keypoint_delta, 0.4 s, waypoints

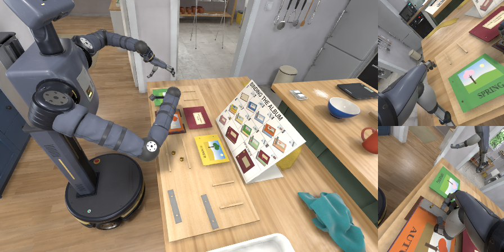R -77 701 819, -1 100 1, -22 -1 98, 10, tips 17 29 107, 18 63 108, 7 44 66, -10 42 59, -21 41 54. L -136 621 1055, 1 100 0, -97 1 -23, 96, tips 15 35 107, 21 -129 108, 5 -130 109, -13 -130 105, -30 -124 84. Base. Camera 725, 5 71 71, 100 -7 0

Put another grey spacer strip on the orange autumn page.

R500503500499500505501500496t499501499i500497499m500500500r500500500l501499501 L500500500500500500500500500t500500500m500500500r500500500l500500500 B500500500
